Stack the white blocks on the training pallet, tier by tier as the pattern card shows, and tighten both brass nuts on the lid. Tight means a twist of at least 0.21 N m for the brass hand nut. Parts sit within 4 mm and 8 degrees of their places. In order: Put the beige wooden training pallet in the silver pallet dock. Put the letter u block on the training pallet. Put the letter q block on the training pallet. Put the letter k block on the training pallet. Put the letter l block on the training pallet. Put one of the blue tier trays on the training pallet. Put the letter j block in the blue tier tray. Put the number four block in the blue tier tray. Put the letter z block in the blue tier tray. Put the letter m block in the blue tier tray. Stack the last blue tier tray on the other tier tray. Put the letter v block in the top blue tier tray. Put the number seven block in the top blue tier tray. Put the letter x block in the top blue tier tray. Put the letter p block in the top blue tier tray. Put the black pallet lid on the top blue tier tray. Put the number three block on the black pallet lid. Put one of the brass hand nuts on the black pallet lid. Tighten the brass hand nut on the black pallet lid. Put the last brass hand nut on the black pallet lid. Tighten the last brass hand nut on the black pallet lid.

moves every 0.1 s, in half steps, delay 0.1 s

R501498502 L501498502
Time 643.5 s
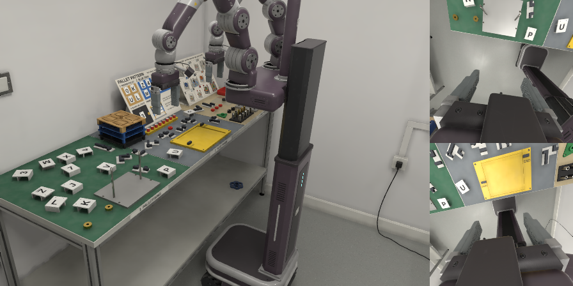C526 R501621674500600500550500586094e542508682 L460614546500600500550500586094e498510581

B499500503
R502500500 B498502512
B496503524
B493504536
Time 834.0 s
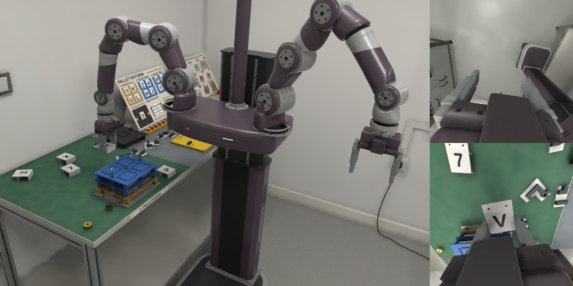C526 R393676593499600500541500591052e416553589 L612629470500600500412500548094e577525507

R564466444499510498500
R567480440499508498500
R564490444
R560498449498502500500
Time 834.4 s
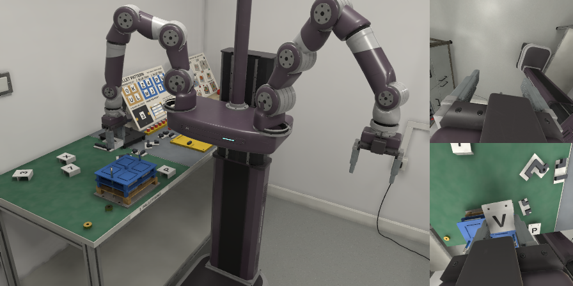C526 R407668581500600500548500588052e426543579 L612629469500600500412500548094e577525507

R545516462e514508470 Le502500500
R527532474
R514534487e495532488 Le502500500
R505528495e497526495
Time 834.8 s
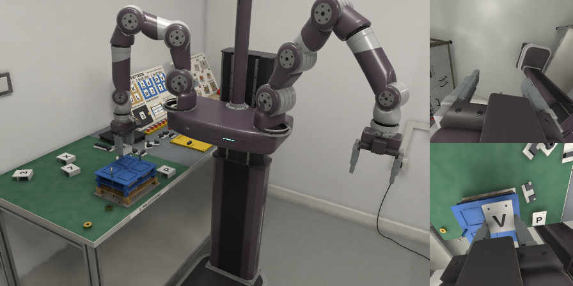C526 R415672573500600500548500588052e426547575 L612629469500600500412500548094e577525507

R500520500500500500500e502520499 Le498502501
R500514502
R500508502e504510501 Le500498500
R500506500
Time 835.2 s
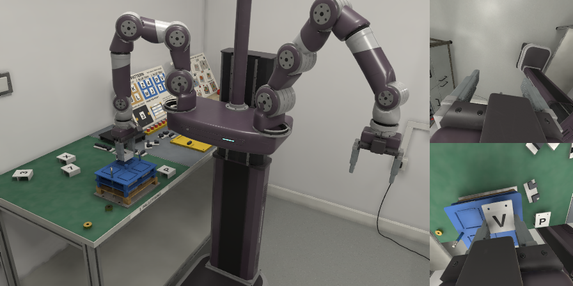C526 R416676573500600500548500588052e426550574 L612629469500600500412500548094e576526507

hold
hold
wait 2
R502502500
hold
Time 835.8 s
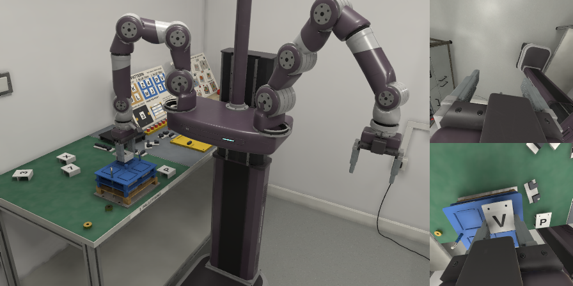C526 R416677573500600500548500588052e426550574 L612629469500600500412500548094e576526507

R500504502
R500504502
R502506500
R502506500
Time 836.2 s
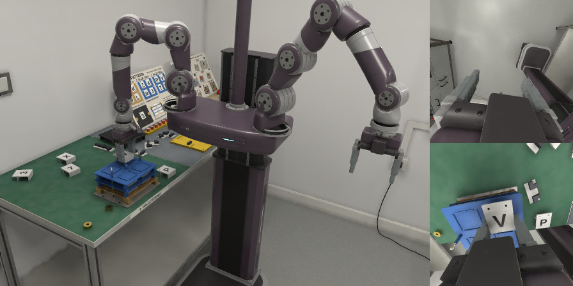C526 R416678573500600500548500588052e426551574 L612629469500600500412500548094e576526507

R500506502
R498506501
R498504500
R500504500
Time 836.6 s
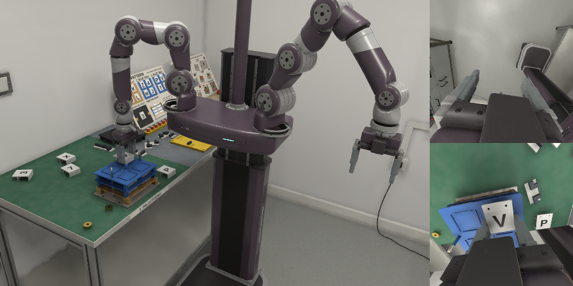C526 R416679573500600500548500588052e425553574 L612629469500600500412500548094e576526507

hold
R500502502
R500502500
R500502500
